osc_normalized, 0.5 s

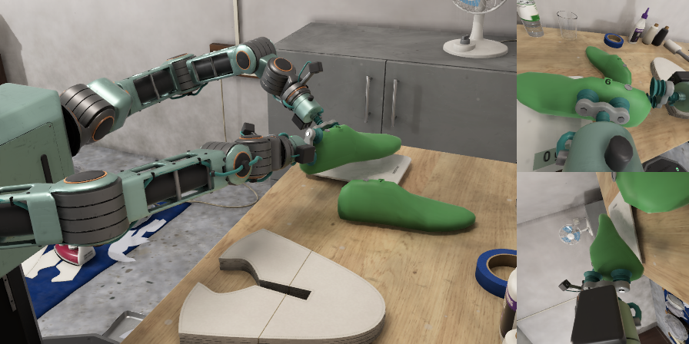R 538 408 131, 29 93 -22, -6 -21 -98, 40. L 542 483 124, 80 -33 -50, -38 -92 0, 0. Camera 944 -610 637, -42 78 -46, 89 45 -4

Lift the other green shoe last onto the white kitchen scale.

[-0.004, 0.010, -0.137, 0.009, 0.004, 0.003, -1.00, 0.006, -0.008, -0.136, 0.000, 0.000, -0.001, 1.00]
